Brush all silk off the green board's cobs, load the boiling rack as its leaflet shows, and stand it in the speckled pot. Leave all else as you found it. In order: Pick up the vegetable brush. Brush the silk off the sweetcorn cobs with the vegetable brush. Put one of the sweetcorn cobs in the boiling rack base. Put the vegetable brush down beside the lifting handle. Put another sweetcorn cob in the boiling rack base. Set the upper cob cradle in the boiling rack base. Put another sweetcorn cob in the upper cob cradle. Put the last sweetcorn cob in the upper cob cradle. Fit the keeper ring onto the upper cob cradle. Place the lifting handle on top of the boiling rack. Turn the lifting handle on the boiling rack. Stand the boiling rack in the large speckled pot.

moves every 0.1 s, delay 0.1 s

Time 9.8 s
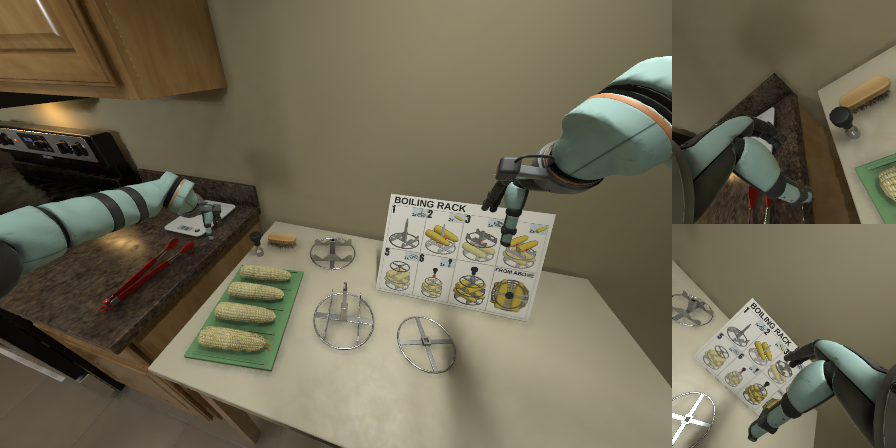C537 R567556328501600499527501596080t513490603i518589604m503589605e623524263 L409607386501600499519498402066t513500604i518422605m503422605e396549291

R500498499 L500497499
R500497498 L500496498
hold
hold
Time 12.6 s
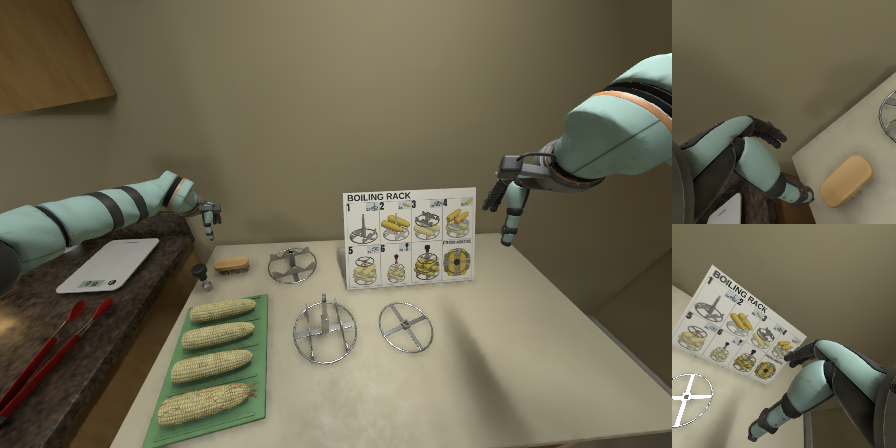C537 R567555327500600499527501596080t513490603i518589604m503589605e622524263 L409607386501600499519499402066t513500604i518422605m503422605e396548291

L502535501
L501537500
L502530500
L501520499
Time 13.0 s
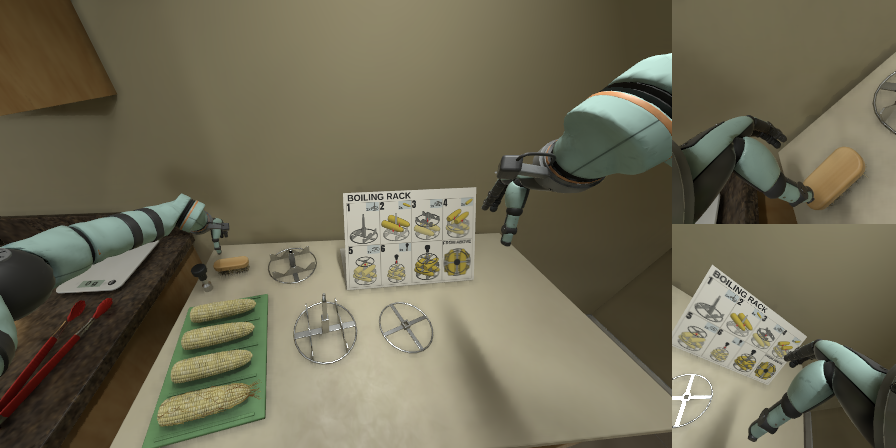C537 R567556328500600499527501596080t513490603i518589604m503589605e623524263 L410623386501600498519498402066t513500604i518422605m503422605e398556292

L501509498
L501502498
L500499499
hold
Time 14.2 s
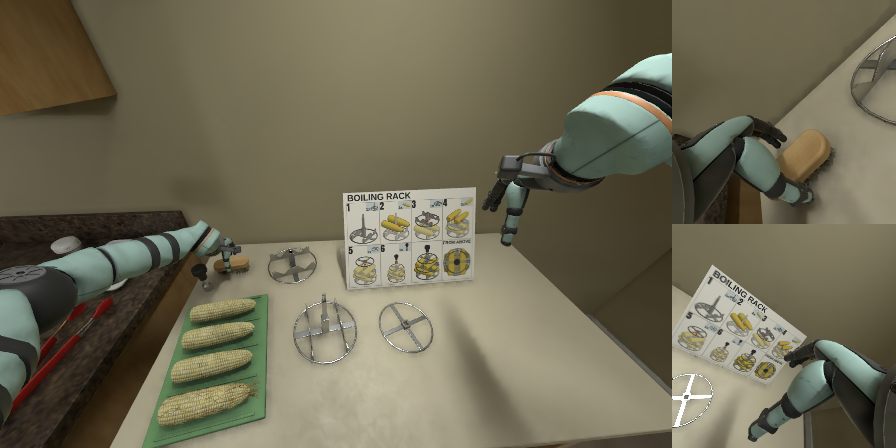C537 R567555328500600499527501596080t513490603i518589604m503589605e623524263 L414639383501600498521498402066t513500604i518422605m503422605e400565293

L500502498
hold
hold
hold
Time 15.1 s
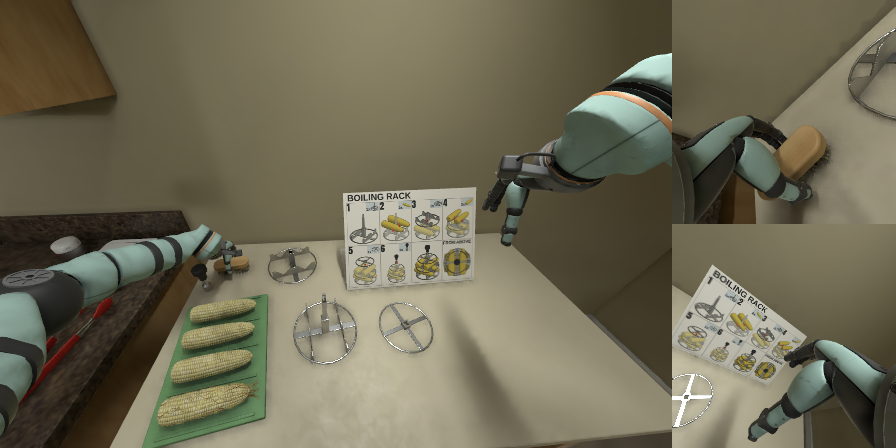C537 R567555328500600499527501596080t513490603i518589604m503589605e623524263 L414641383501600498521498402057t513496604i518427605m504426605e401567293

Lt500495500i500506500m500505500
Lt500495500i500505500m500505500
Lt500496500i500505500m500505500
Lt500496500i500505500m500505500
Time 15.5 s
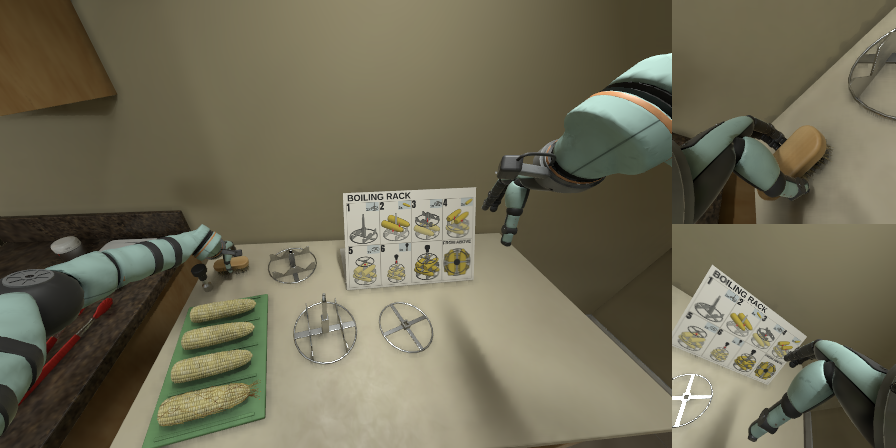C537 R567555328500600499527501596080t513490603i518589604m503589605e623524263 L414641383501600498521498402047t513491604i518433605m504431605e401567293

Lt500496500i500505500m500505500
Lt499500500i501500500m500505500
Lt500501500i500499500m500505500
Lt501489499i500506499m500503499
Lt502477496i499514497m500505498
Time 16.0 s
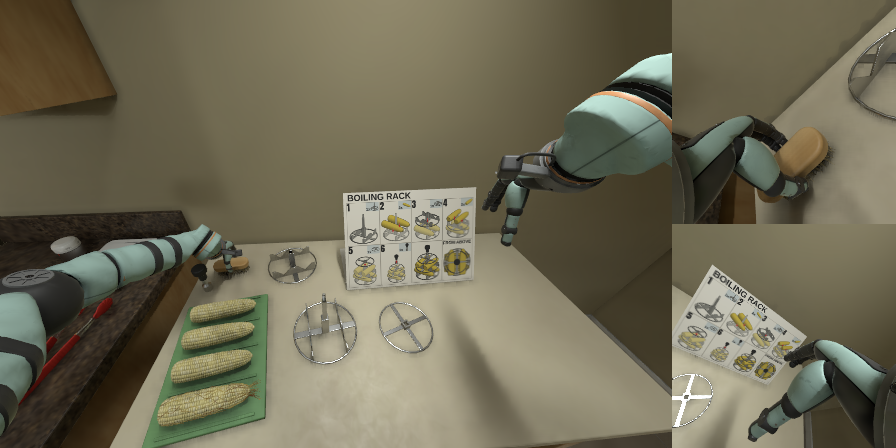C537 R567555327500600499527501596080t513490603i518589604m503589605e623524263 L414641383501600498521498402042t512491605i518435605m504436606e401567293

Lt503467491i499520495m500508497
L499491499t502470492m500509497
L499477498t502470491i500521495m500511497
L502468494501496500500
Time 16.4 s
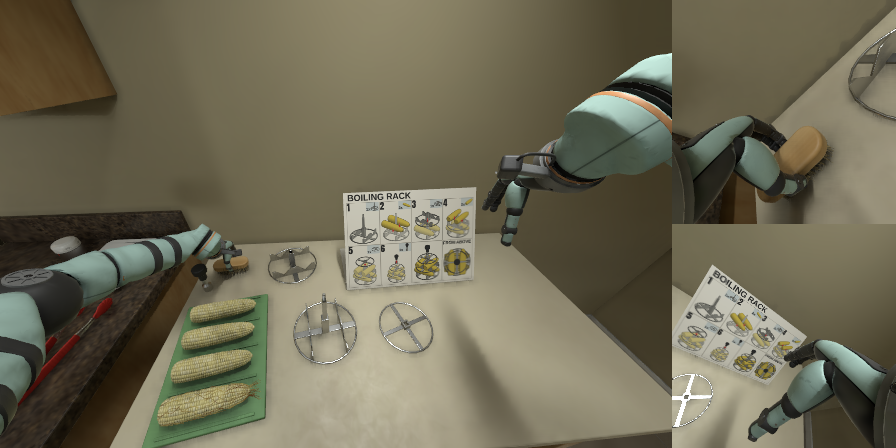C537 R567555327500600499527501596080t513490603i518589604m503589605e623524263 L413640383501600499521498402038t513487604i517436605m503436605e401566293

L506467489500489501500
L512472484499480501500
L519479479499473502500
L521484476499469503500
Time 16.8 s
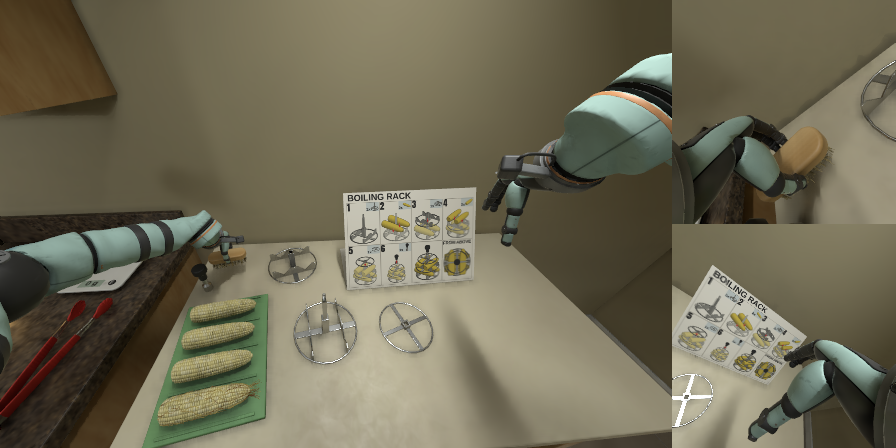C537 R567555327500600499527501596080t513490603i518589604m503589605e623524263 L416627379500600499537499407038t513487604i518437605m503436605e398555292

L521486474499468503500
L521487474499468503500
L521486474499468503500
L522487473499468503500
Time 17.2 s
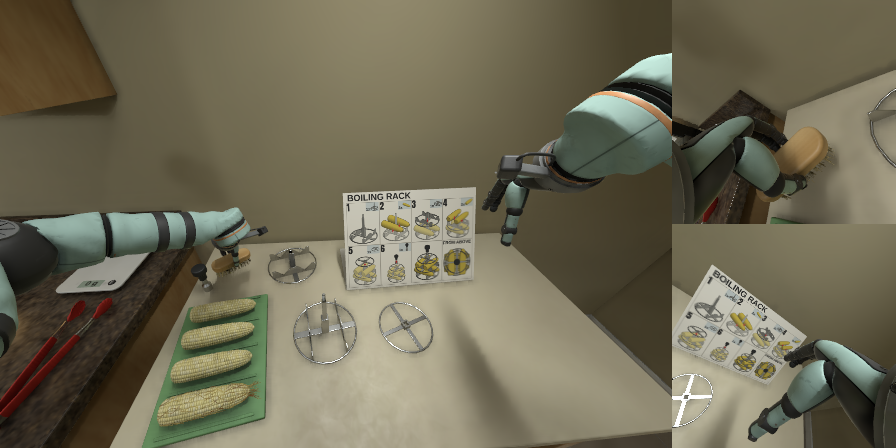C537 R567556328500600499527501596080t513490603i518589604m503589605e622524263 L425621368497600498576501435038t512487604i519437605m503436605e404547296

L521488472499468503500
L521490472499468503500
L522493472499468503500
L522496473498467502500e526505509
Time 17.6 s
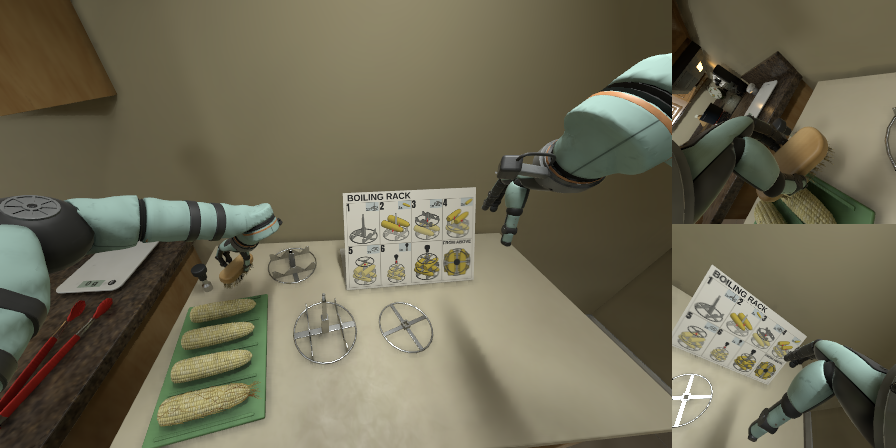C537 R567556328500600499527501596080t513490603i518589604m503589605e622524263 L433616357495600496597504478038t512487604i519437605m503436605e415542300

L522498474498467502500e524509508
L523499473499468503500
L523499473499468503500
L522499472499468502500
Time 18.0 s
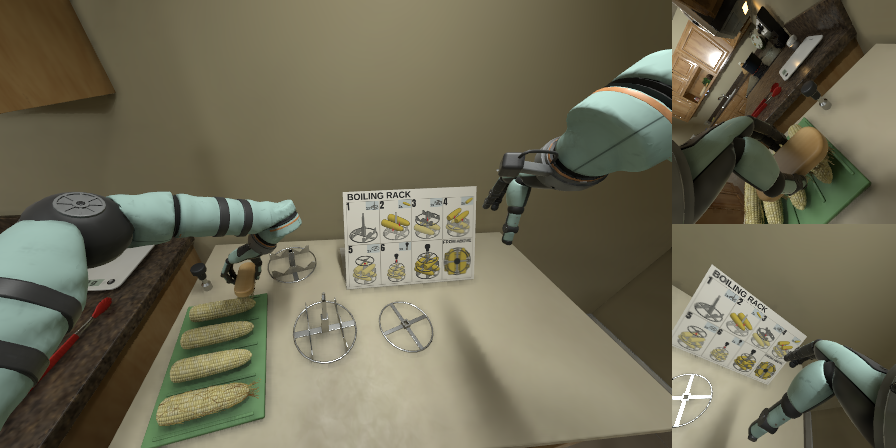C537 R567555327500600499527501596080t513490603i518589604m503589605e622524263 L443615344494600492596508527038t512487604i519437605m503436605e425543303

L521499471499468502500
L520500471499468502500
L520499472499468502500
L519499473499468502500e494514499
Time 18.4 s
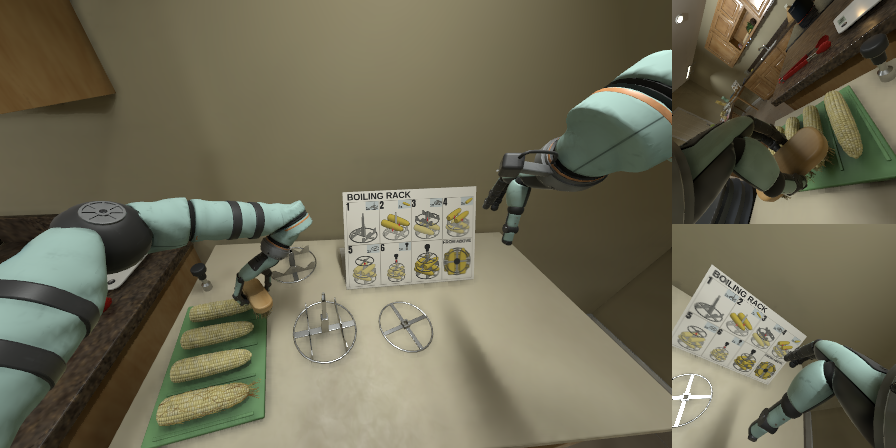C537 R567555327500600499527501596080t513490603i518589604m503589605e622524263 L453615332495599489572511568038t512487604i519437605m503436605e427547304

L519500474499468502500e490516498
L518500476499471501500
L515500479499476501500
L509498485499484500500
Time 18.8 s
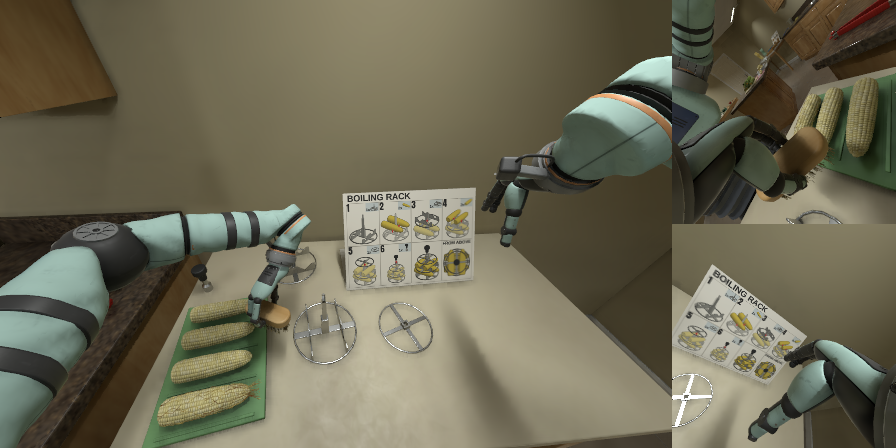C537 R567556328500600499527501596080t513490603i518589604m503589605e622524263 L461616321497599487533513593038t512487604i519437605m503436605e422556303

L504499492499492500500t504470491
hold
L500499498499500499500
hold
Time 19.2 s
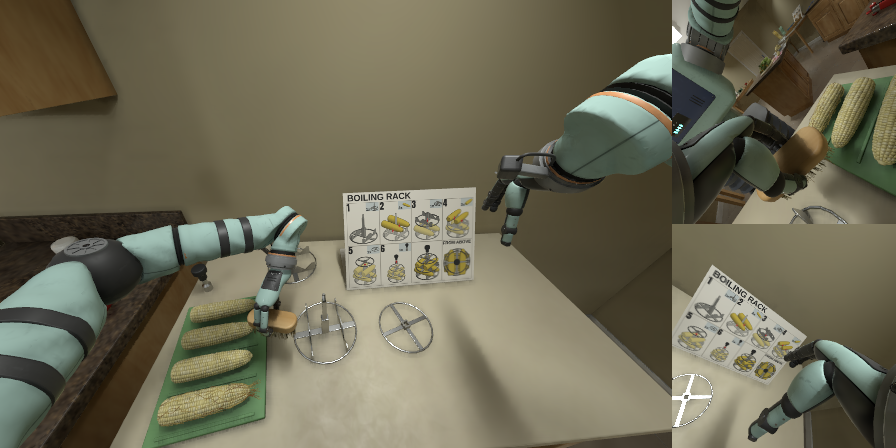C537 R567556328500600499527501596080t513490603i518589604m503589605e622524263 L464616318498599486518514597038t513487604i519437605m503436605e419560302

hold
hold
hold
L498499498
hold
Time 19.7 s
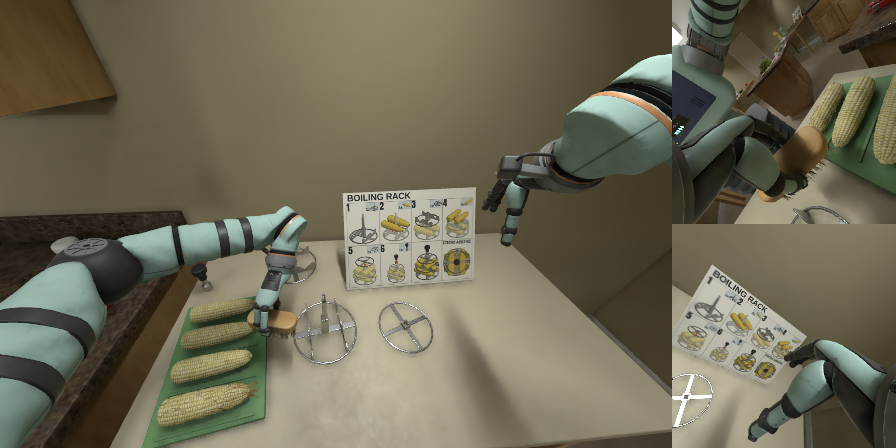C537 R567556328500600499527501596080t513490603i518589604m503589605e622524263 L464616317499599485519515597038t514487604i519437605m503436605e419560302

hold
hold
B500500504
B499500515
L499499499 B497501531
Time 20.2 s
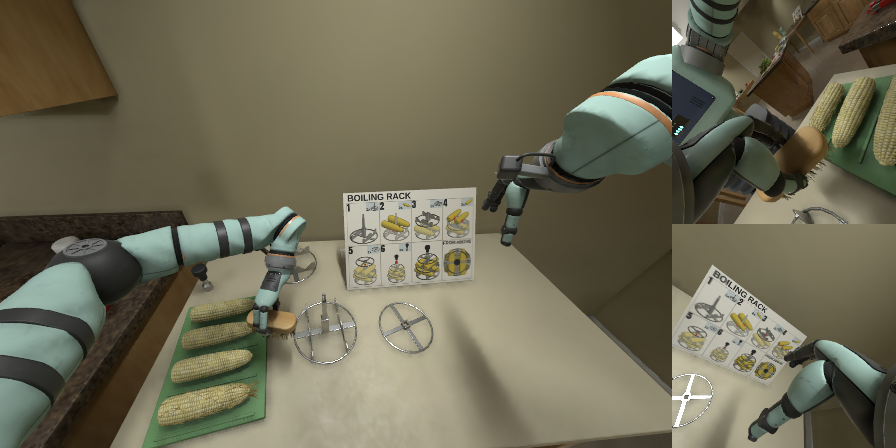C537 R567556328500600499527501596080t513490603i518589604m503589605e622524263 L464616317499599485519515597038t514487604i519437605m503436605e418560302

B495501546
B495501557
B494501564
Lt502470492i498521494 B493501567
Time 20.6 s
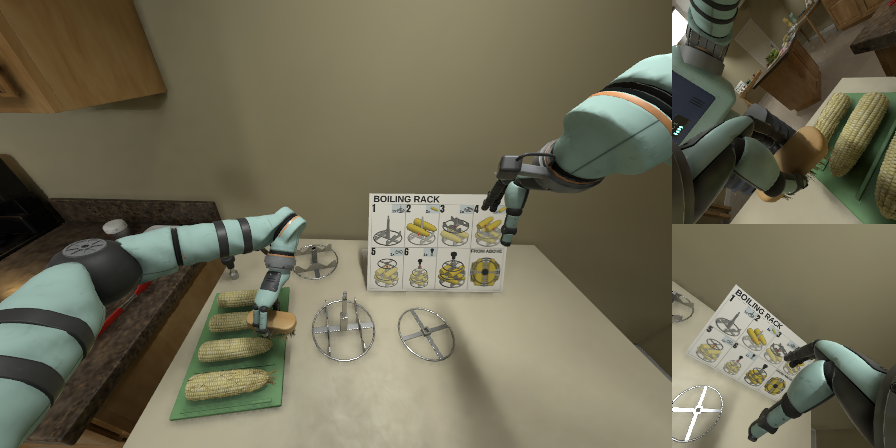C537 R567556327500600499527501596080t513490603i518589604m503589605e622524263 L464616317499599485519515597038t514487604i519437605m503436605e418560302

B494500565
B495500559
B495501550
B496501537
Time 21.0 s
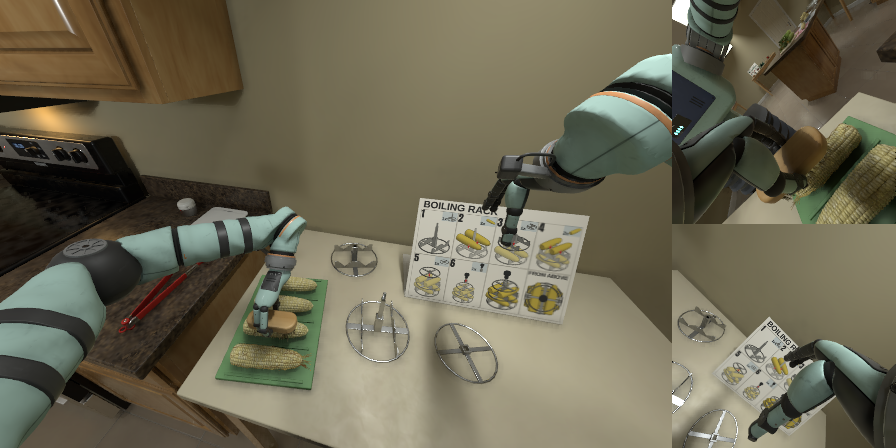C537 R567555328500600499527501596080t513490603i518589604m503589605e623524263 L464616317499599485519515597038t514487604i517437605m503437605e419561302

B498500520
hold
hold
hold
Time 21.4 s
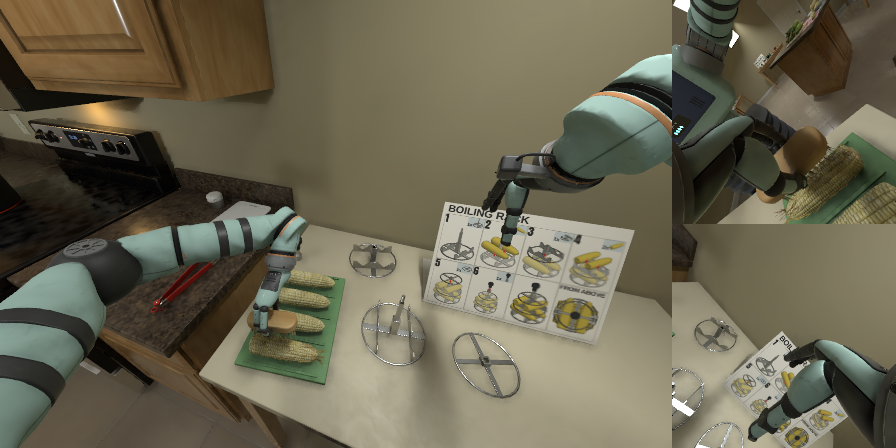C537 R567555328500600499527501596080t513490603i518589604m503589605e623524263 L464616318499599485519515597038t514487604i517437605m503437605e419561302

Lt501470491m501510497
hold
hold
L494509499500500499500
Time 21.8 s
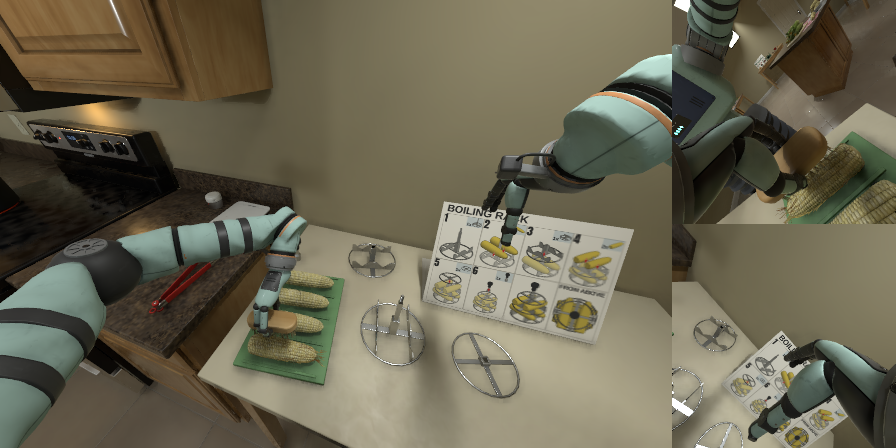C537 R567556328500600499527501596080t513490603i518589604m503589605e622524263 L464616317499599485519515597038t513487604i517437605m503437605e418560302

L491519500500499498500
L492521500
L495519499
L498510499
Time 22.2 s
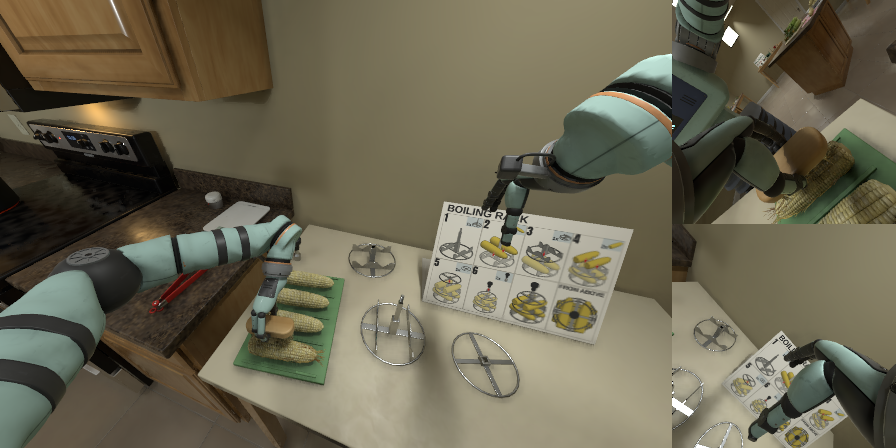C537 R567556328500600499527501596080t513490603i518589604m503589605e622524263 L462623318501599485518515597038t513487604i517437605m503437605e417565301

L499502499
hold
hold
L498498499
L490499500501500499500
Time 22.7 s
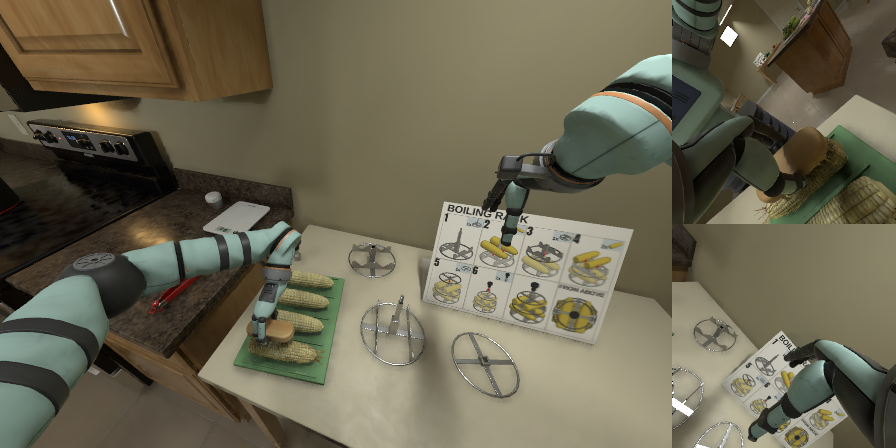C537 R567556328500600499527501596080t513490603i518589604m503589605e622524263 L461626318501599485518515597038t513487604i517437605m503437605e417566301

L481500501502500499500
L477500501503500499500
L479499500503500500500
L496499497503500500500
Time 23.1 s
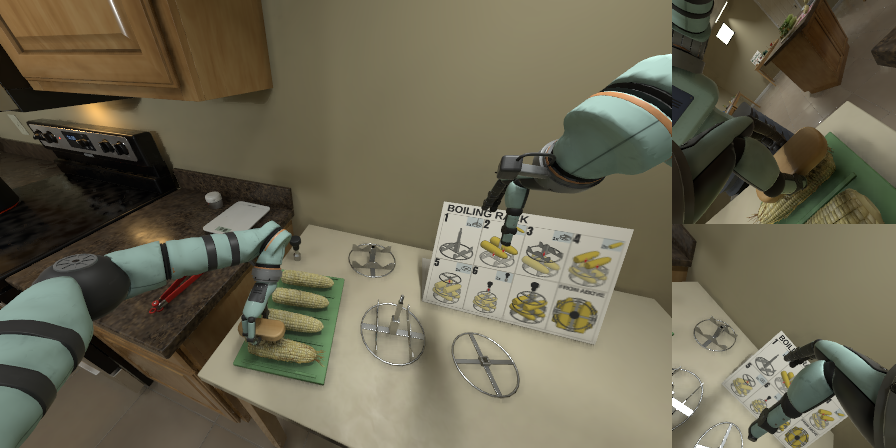C537 R567556328500600499527501596080t513490603i518589604m503589605e622524263 L455627319502599488518512598038t513487604i517437605m503437605e412565299

L513499495
L521499493502500500500
L520499493503500499500
L502499497503500499500
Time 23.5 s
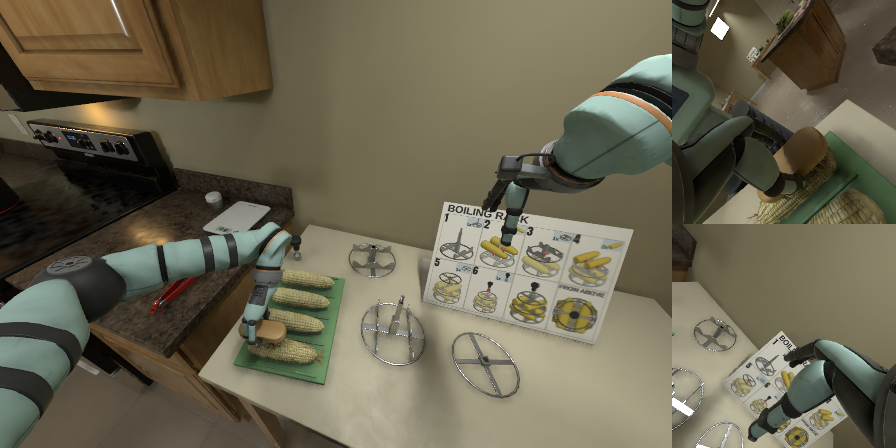C537 R567556328500600499527501596080t513490603i518589604m503589605e623524263 L457627318502600491518509598038t513487604i517437605m503437605e412566299

L485500500502500499500
L477500501502500499500t501470492m501510498
L479500501502500499500
L495500498502500499500
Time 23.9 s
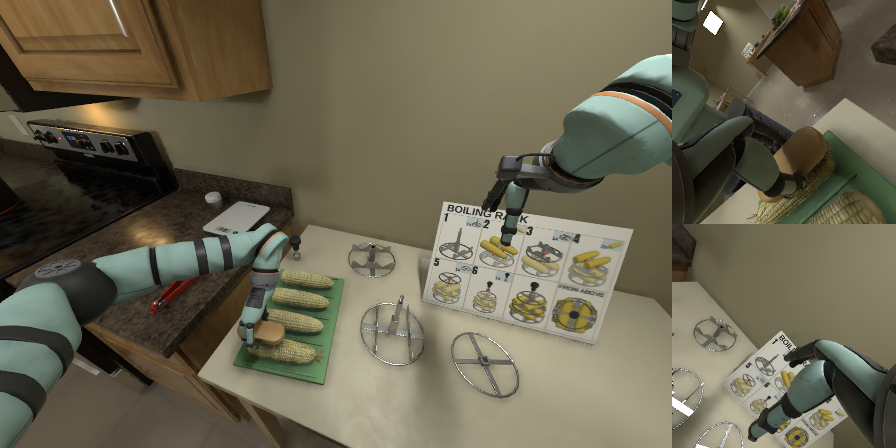C537 R567556328500600499527501596080t513490603i518589604m503589605e622524263 L454627318503600496519504598038t512487604i517437605m503436605e408566297

L513500494503500500500
L521499493503500500500
L520498494502500500500
L504499497502500499500
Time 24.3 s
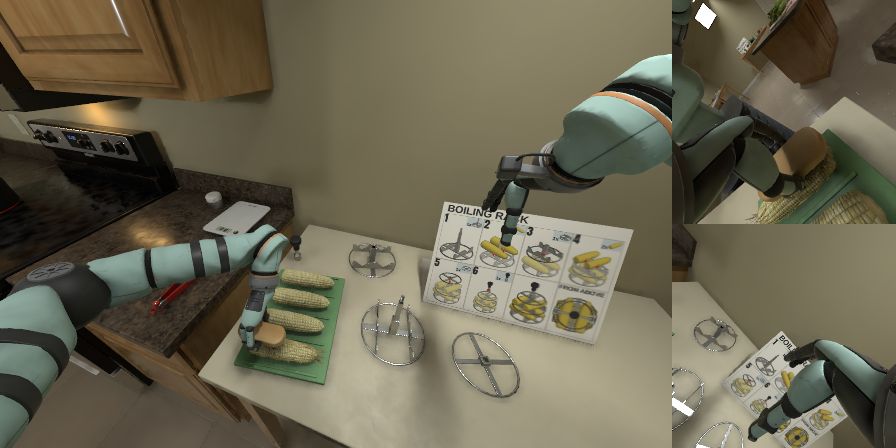C537 R567556328500600499527501596080t513490603i518589604m503589605e623524263 L457627316504600500518500598038t511487604i517437605m504436606e408567297

L485500500503500499500
L477500501503500499500t504470492m500511497
L478500501502500499500
L495500498502500500500
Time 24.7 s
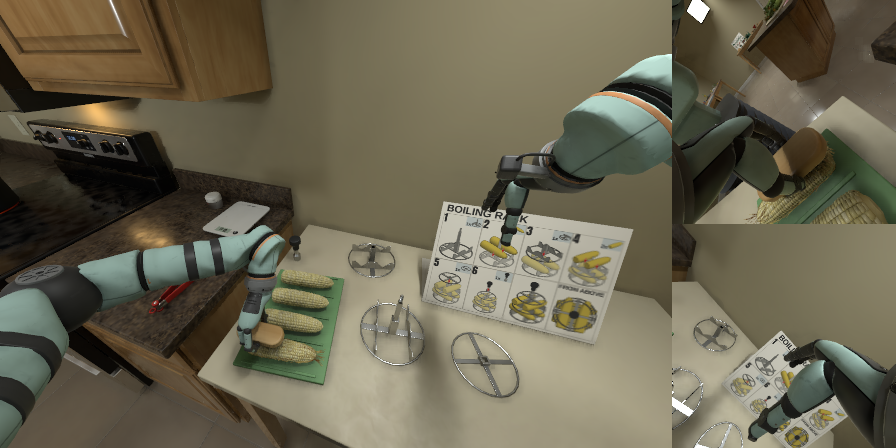C537 R567556328500600499527501596080t513490603i518589604m503589605e622524263 L454627316505600504518496598038t510487604i517437605m504436606e404567295

L513500495503500500500
L521499494
L520499493502501499500
L504499496503500499500
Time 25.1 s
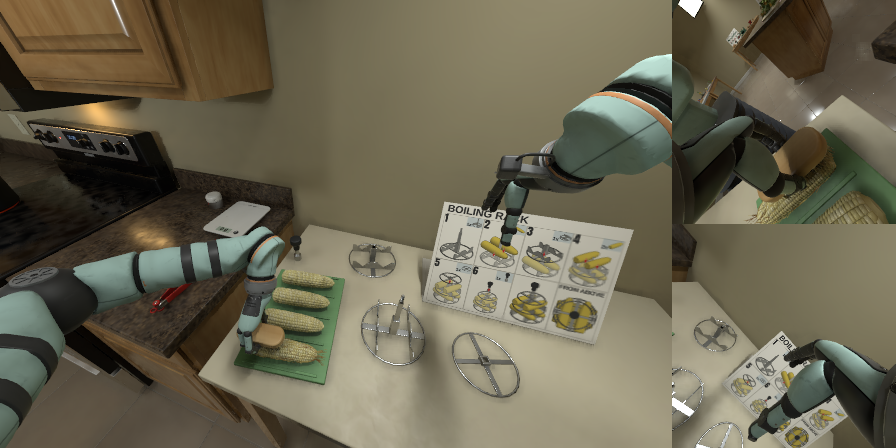C537 R567556328500600499527501596080t513490603i518589604m503589605e623524263 L457627315505600507518492598038t511487604i517437605m504436605e405568296

L486499500503500499500t504469491
L477500502502500499500
L479501501502500499500
L496500498503500500500
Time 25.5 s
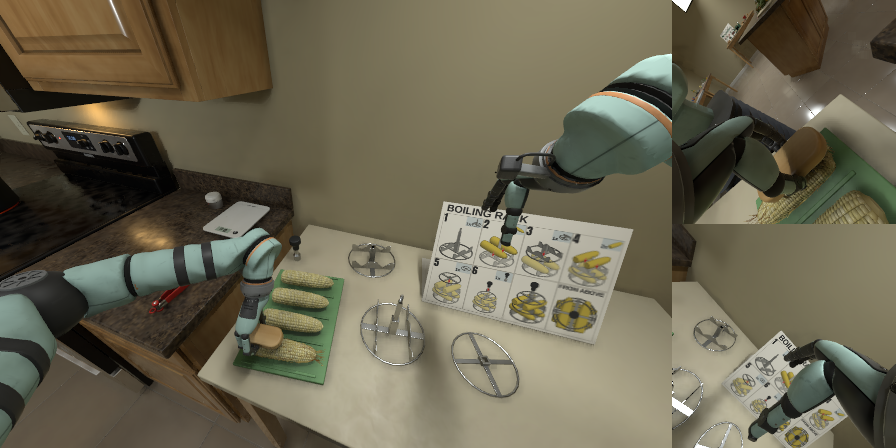C537 R567556328500600499527501596080t513490603i518589604m503589605e622524263 L454627316506599511519488598038t511487604i517437605m504436605e401567293

L513500495503500500500
L521500494502500500500
L521499494502500499500
L514499496
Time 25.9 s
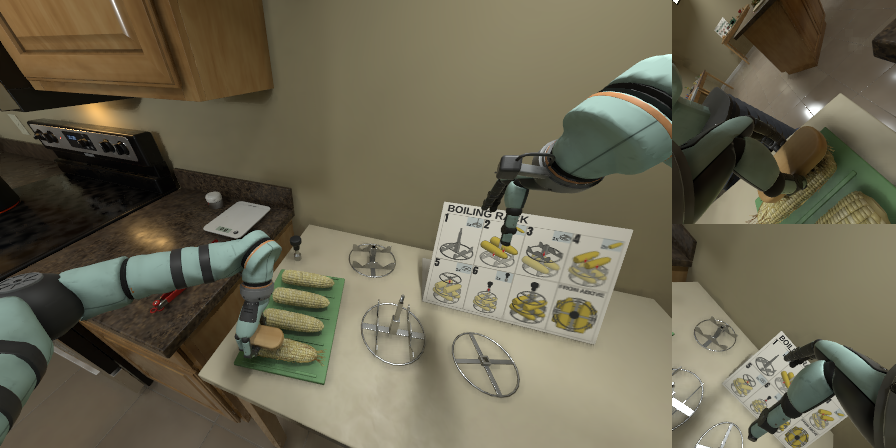C537 R567556328500600499527501596080t513490603i518589604m503589605e623524263 L457627314506599515519484597038t512487604i517437605m504437605e402568294

hold
L500499498
hold
L502499499500500501500
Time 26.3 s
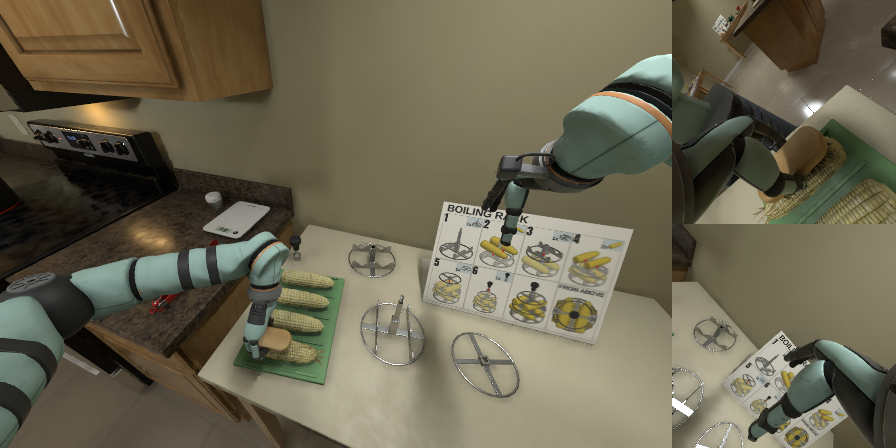C537 R567556328500600499527501596080t513490603i518589604m503589605e622524263 L460627313507598516518483597038t512487604i517437605m504437605e403569294

L512499497501500503500
L522499494501499506500
L528499493502498508500
L529500494502499508500
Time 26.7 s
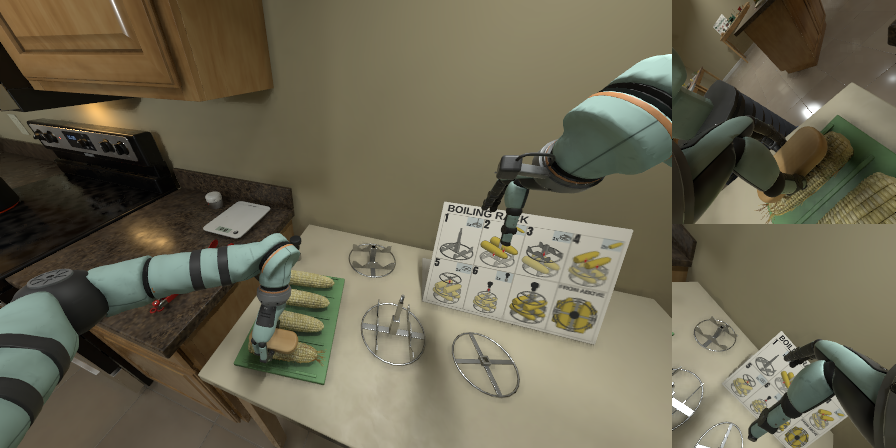C537 R567556328500600499527501596080t513490603i518589604m503589605e623524263 L466627312502599516519483597038t512487604i517437605m504437605e409569297

L526502495500499505500
L523501497498500502500
L521501497498500500500
L517502497498500500500
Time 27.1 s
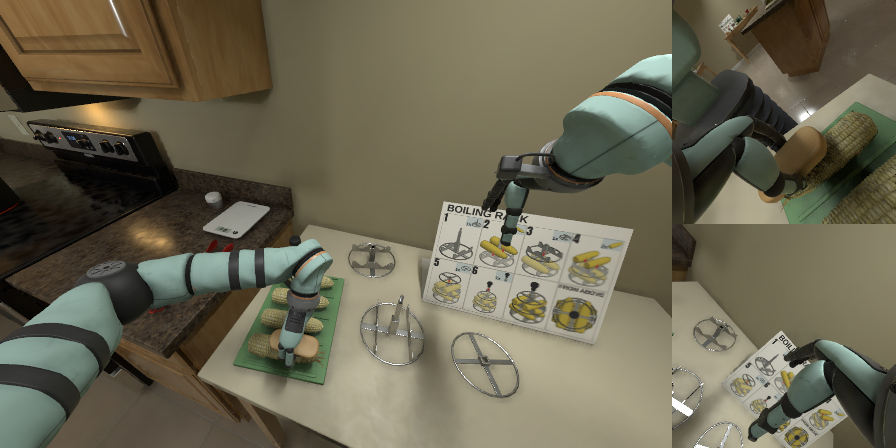C537 R567556328500600499527501596080t513490603i518589604m503589605e622524263 L477628311493598516519485597038t512487604i517437605m504437605e421570301

L501500500498500500500
L485498503498500500500
L478497504498500500500
L480497504498500500500
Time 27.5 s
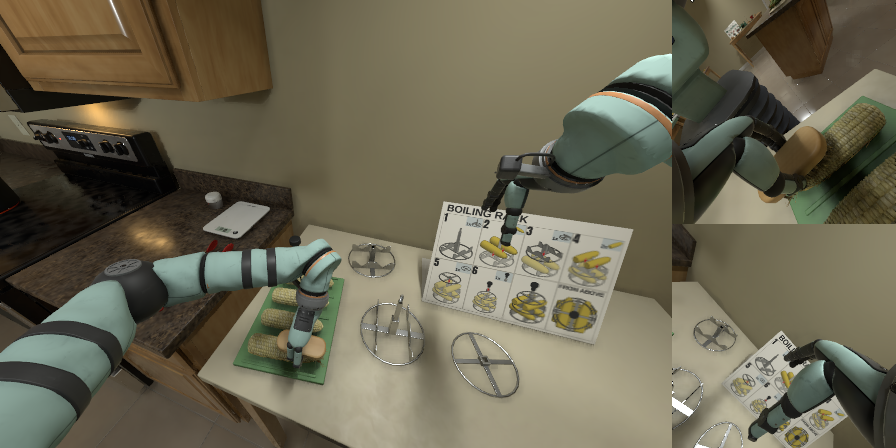C537 R567556328500600499527501596080t513490603i518589604m503589605e622524263 L478628311492599513519489598038t512487604i517437605m504437605e423570302

L495500502498500500500
L512502499497500500500
L521502497497500501500
L519501497498500501500
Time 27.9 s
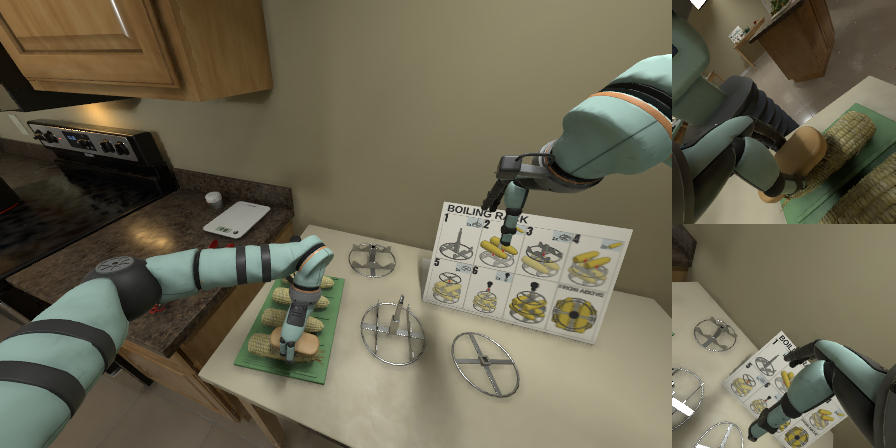C537 R567556328500600499527501596080t513490603i518589604m503589605e623524263 L477628312493599509519493598038t512487604i517437605m504437605e424569302

L503499500498500500500
L485497502498500500500
L477497504498500500500
L479498504498500500500
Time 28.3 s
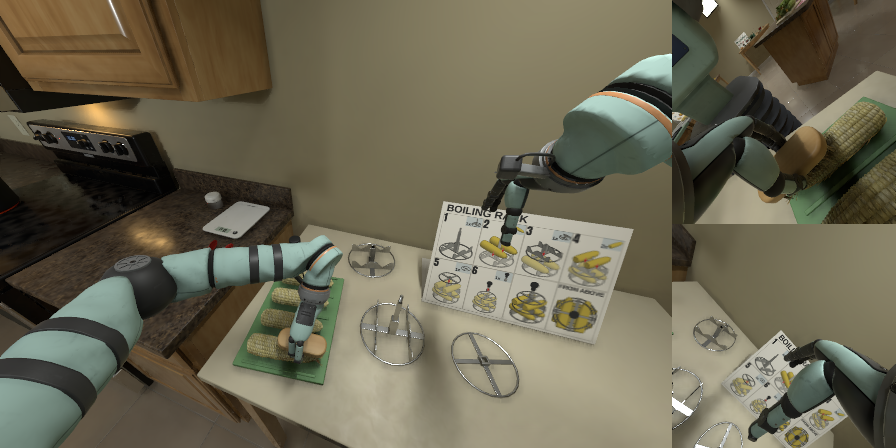C537 R567556328500600499527501596080t513490603i518589604m503589605e622524263 L478628312491599505519497598038t512487604i517437605m504437605e426569303

L496499501498500500500
L514501498498500500500
L522502497498500501500
L519501497498500501500
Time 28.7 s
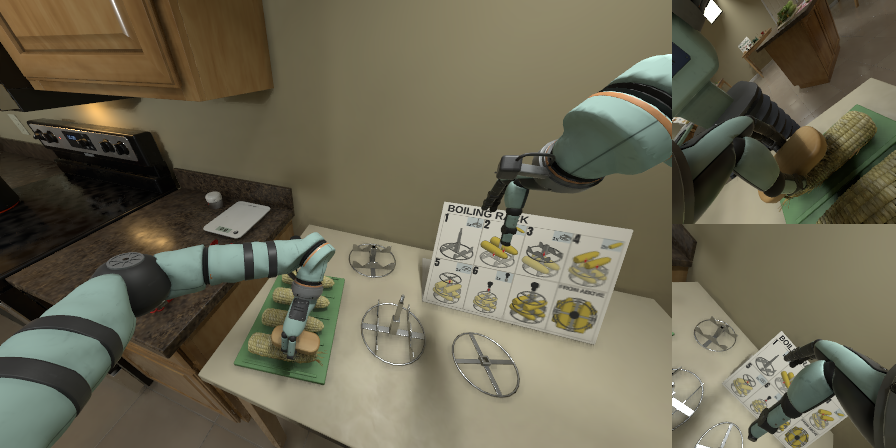C537 R567555328500600499527501596080t513490603i518589604m503589605e623524263 L476628313491600502519500598038t512487604i517437605m504437605e428568303

L503500500498500500500
L485498503498500500500
L477497504497500500500
L479497504497500500500
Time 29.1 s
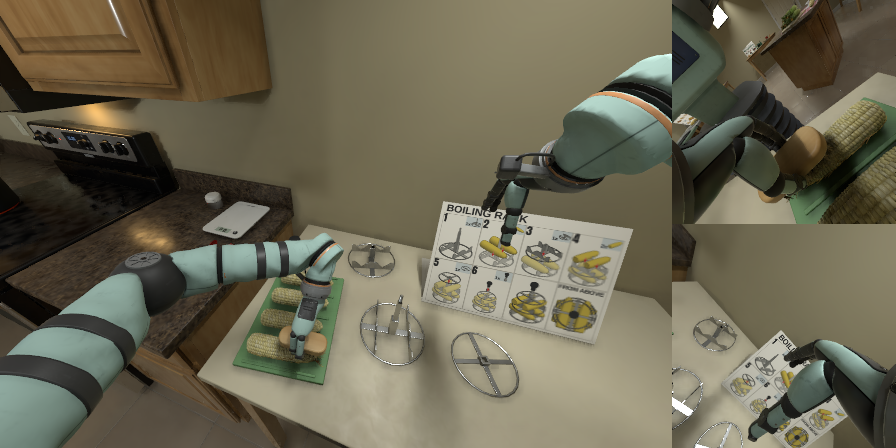C537 R567556328500600499527501596080t513490603i518589604m503589605e622524263 L478628313490599498519504598038t512487604i517437605m504437605e430568304

L495500501498500500500
L513502498498500501500
L521502496498500501500
L520502496498500501500
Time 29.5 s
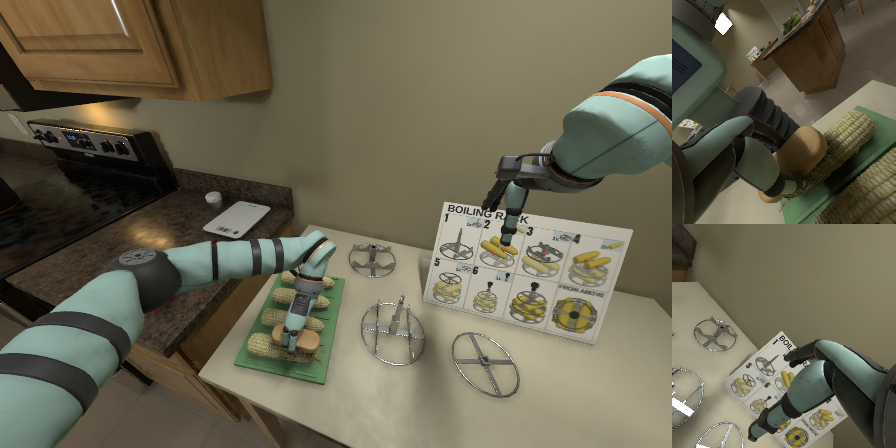C537 R567556328500600499527501596080t513490603i518589604m503589605e623524263 L477628314489599494519508598038t513487604i517437605m504437605e431567304

L504500500498500500500
L486498503498500500500
L477497504498500500500
L477497504498500500500
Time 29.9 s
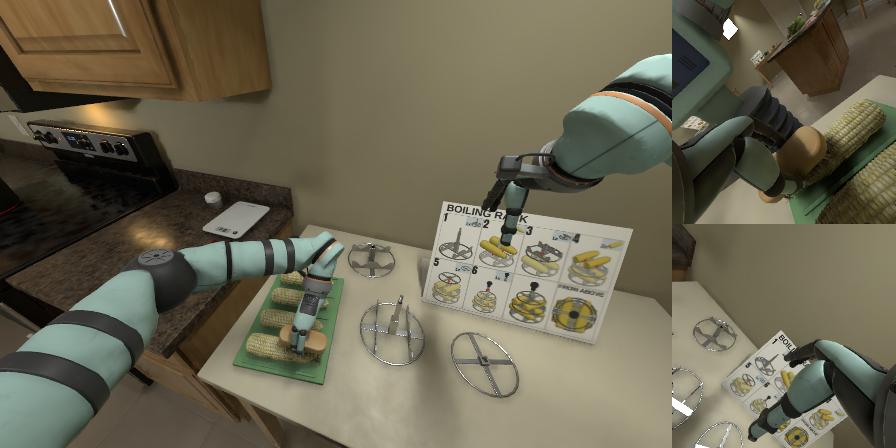C537 R567556328500600499527501596080t513490603i518589604m503589605e622524263 L479629314488599490519512598038t513487604i517437605m504437605e434567304

L486498502498500500500
hold
hold
L500500499
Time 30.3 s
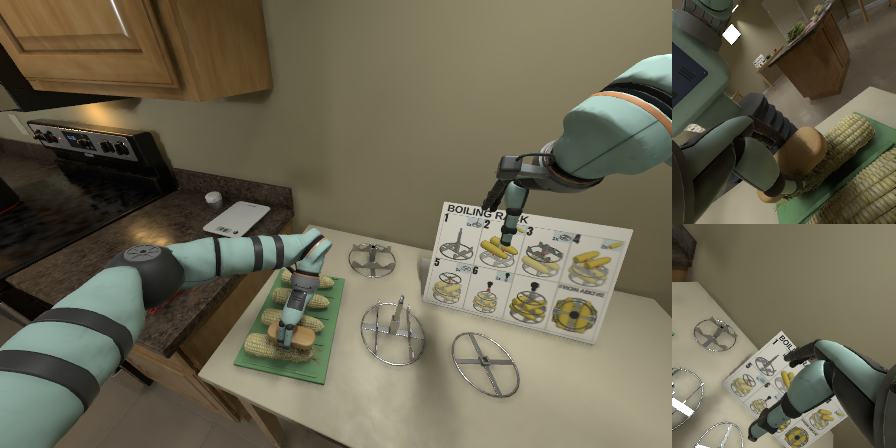C537 R567556328500600499527501596080t513490603i518589604m503589605e622524263 L473628316488599487519515597038t512487604i517437605m504437605e431565304

hold
hold
R485507497t500502501i500498501m500497500 L498484499
R471516496t500508501i500492501m500492500 L499467499501501500500
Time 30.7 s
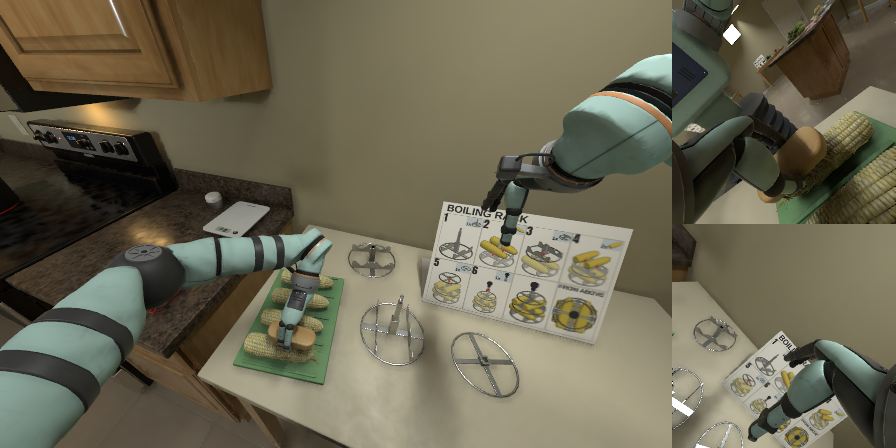C537 R567556328500600499527501596080t513490603i518589604m503589605e622524263 L473628316488599487519515597038t512487604i517437605m504437605e431565304

R461522495500499500500t500511501i500489501m500488500 L497455499502504500500
R455526493t500512500i500488500m500488500 L492449499502508499500
R452528494500499500500t500505501i500499500m500499500 L487447500504513499500
R451527496t501519500i500489501m500494500 L483447501506518499500
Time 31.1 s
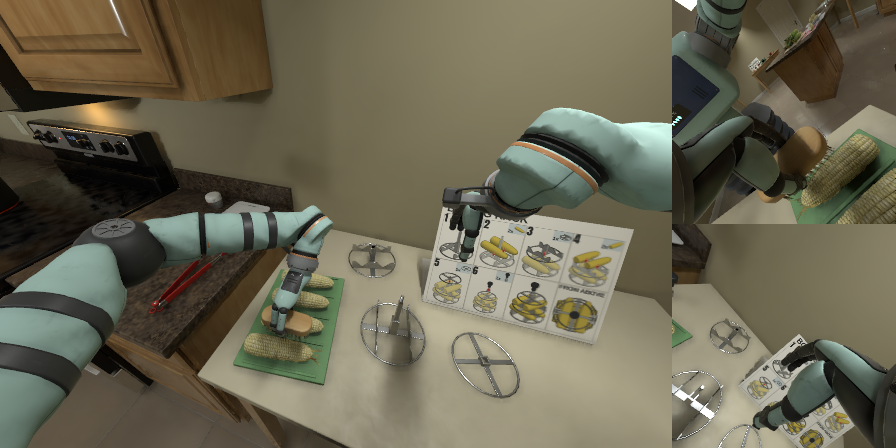C537 R551566326500600499526501597066t513500605i518578605m503579605e615523276 L472610316488599491525512596038t512487604i517437605m504437605e428551304

R451527496500498500500t500504500i500496500m500496500 L481446502506520499500
R451528495t500512499i500492500 L480445503506520499500e494447484
R452528494501499501500t501525494i499482497m500488498 L481445502507520499500e493449480
R453528494501499501500t500496500i500502500m500499500 L481446501507521500500
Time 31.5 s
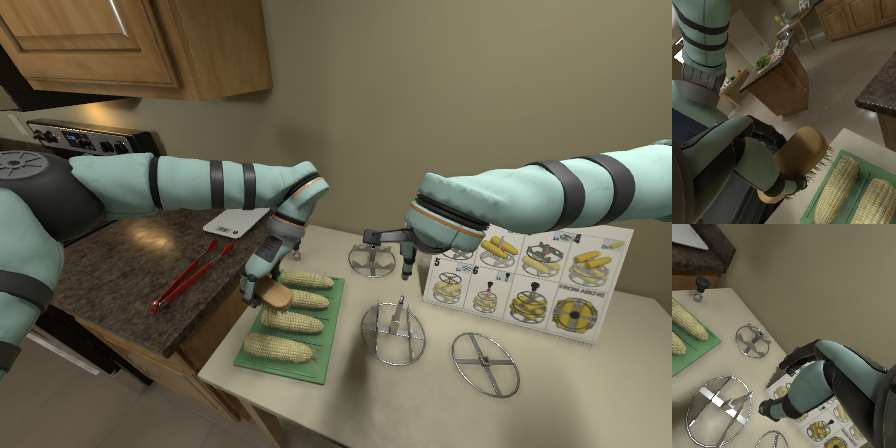C537 R530579324501600498524501597049t513510605i518571606m504574605e597524296 L464586318490599504552502586038t512487604i517437605m504437605e424527299

R452528493500498501500i500505500 L481445501507521500500e497445469
R451529493 L481446501506520499500e496451465
R451527494e444512517 L482445502507520499500
R452526494501499500500e443504509 L482446502507520499500
